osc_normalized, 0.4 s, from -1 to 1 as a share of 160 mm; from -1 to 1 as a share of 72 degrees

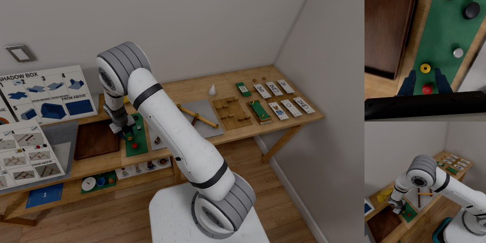R 524 303 53, 1 0 -100, 40 -92 0, 38. Base. Head -14 53. Camera -4 132 803, 58 -14 -80, -24 -97 0

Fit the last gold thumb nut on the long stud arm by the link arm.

[-0.001, 0.001, -0.013, -0.003, 0.002, 0.001, 0.30, 0.000, 0.000, 0.000, 0.000, 0.000]
